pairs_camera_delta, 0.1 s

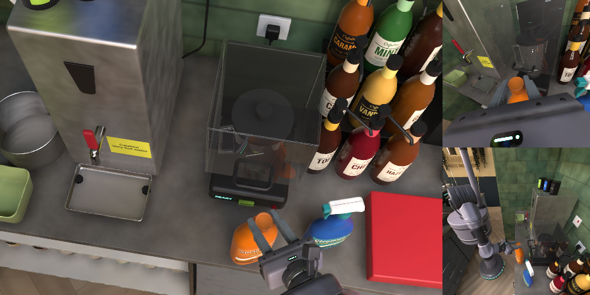R 86 150 1075, -36 -54 76, 92 -34 20, 38. Camera 1303, 4 -43 -90

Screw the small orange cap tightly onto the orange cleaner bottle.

position x=+0 y=+1 z=+3 rotation rx=+4.4 ry=-1.7 rz=+1.0 grip=-10
